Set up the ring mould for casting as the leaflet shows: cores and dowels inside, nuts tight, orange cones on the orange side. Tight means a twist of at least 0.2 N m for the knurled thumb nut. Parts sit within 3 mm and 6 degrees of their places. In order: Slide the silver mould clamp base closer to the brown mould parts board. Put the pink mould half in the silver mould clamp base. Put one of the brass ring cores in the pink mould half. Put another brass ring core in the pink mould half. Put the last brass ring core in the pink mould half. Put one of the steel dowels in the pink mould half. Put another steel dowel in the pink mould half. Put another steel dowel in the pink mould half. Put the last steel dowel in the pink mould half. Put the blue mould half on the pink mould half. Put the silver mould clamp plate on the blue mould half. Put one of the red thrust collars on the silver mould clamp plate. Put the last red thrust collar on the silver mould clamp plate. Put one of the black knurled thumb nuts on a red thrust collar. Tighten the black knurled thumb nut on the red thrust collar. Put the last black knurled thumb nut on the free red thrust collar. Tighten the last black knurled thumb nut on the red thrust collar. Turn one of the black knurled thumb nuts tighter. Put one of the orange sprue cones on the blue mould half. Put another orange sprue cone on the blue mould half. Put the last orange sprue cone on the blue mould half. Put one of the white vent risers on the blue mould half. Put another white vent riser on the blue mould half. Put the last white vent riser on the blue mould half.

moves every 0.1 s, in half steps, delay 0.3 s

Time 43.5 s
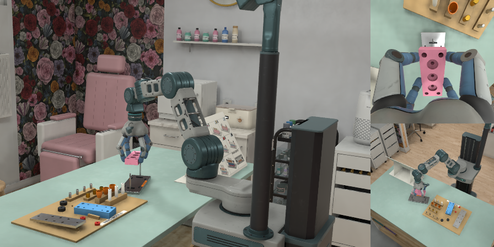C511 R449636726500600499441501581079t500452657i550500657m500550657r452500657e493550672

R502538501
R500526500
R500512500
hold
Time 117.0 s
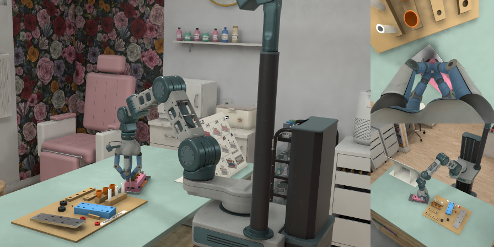C511 R443652717499600500502500600004t500488657i512500657m500512657r489500657e486553669

R497502501
hold
R499500497
hold
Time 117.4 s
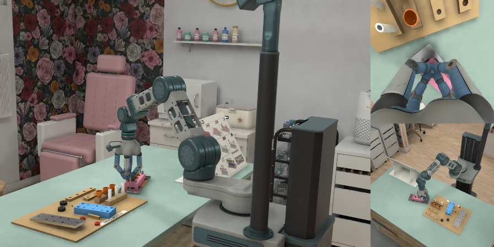C511 R443652718499600500502500600004t500488657i512500657m500512657r489500657e486553670

hold
hold
R500502500
R500506500
R500510500
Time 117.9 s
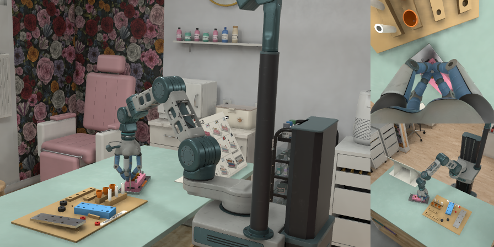C511 R443652718499600500502500600004t500488657i512500657m500512657r489500657e486553670

R500510500
R500506500
hold
hold
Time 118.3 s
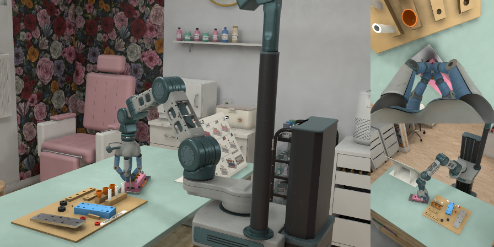C511 R443653718499600500502500600004t500488657i512500657m500512657r489500657e485554670

Rt500505498i491499495m500490495r510499495
Rt500501500i498500499m500498499r502500499
Rt500499500i501500500m500502500r498500500
Rt500497500i503500500m500503500r496500500
Rt500496499i504500499m500503499
Ri503500500r497500500
Rt500498500m500503500
Rt500498501i501500501r498500500
